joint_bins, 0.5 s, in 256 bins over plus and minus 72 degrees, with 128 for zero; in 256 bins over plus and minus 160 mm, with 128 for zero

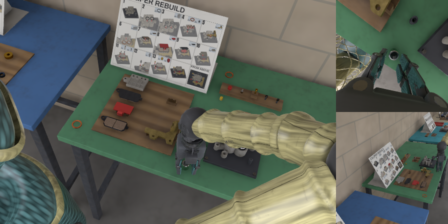R joints 148 38 22 136 109 46 36, 510 -226 41, 0 0 -100, 48 -88 0, 35. Torso joints 561. Base. Camera -6 -359 971, 57 24 -78, 47 -88 7

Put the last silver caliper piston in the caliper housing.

128 128 128 128 128 128 128 1 128 128 128 128
